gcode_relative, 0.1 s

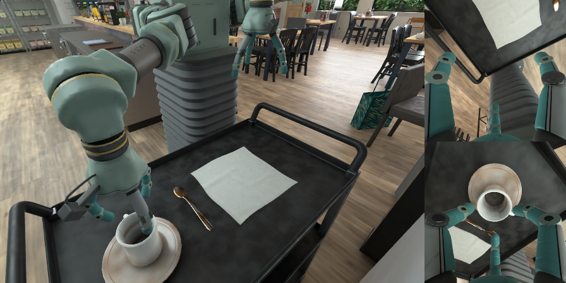R 567 -529 944, 0 0 -100, -99 -13 0, 75, tips 0 -50 147, 37 21 144, -38 22 145. L 447 -71 1110, 0 0 -100, 0 -100 0, 142, tips 0 82 147, 71 -41 147, -71 -41 147. Camera 861 -554 1279, -65 49 -57, 62 79 -2

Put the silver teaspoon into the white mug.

T1 G91 G1 X0.2 Y6.2 Z-0.2 A0.0 B0.0 C4.0 S53.4
T1 M100 (thumb) 0.0 3.9 -4.1
T1 M100 (index) -2.6 -1.4 -1.5
T1 M100 (middle) 2.9 -1.5 -1.5
T2 G91 G1 X0.1 Y0.4 Z0.0
